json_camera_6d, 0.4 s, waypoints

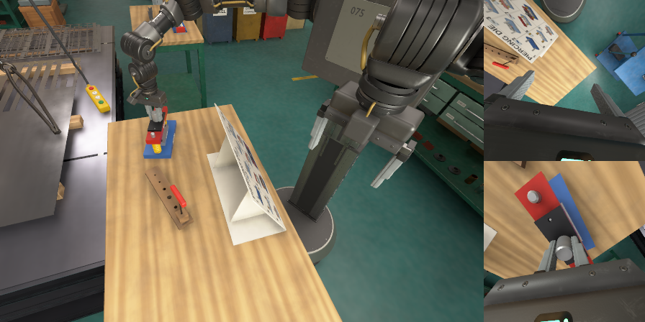R -356 -182 991, -6 65 75, -97 -22 11, 27. L 177 -3 413, -6 65 76, 74 54 -40, 110. Base. Camera 1635, 6 -65 -76
{"right": {"position": [-0.356, -0.182, 0.991], "rotation": [-0.236, 0.724, -0.648, -0.970, -0.218, 0.109], "gripper": 0.027}, "left": {"position": [0.177, -0.003, 0.413], "rotation": [0.669, -0.537, 0.514, 0.741, 0.539, -0.402], "gripper": 0.110}, "base": [0.000, 0.000, 0.000]}

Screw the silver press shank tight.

{"right": {"position": [-0.356, -0.181, 0.992], "rotation": [-0.527, 0.619, -0.582, -0.847, -0.434, 0.306], "gripper": 0.021}, "left": {"position": [0.177, -0.003, 0.413], "rotation": [0.669, -0.537, 0.514, 0.741, 0.539, -0.402], "gripper": 0.110}, "base": [0.000, 0.000, 0.000]}
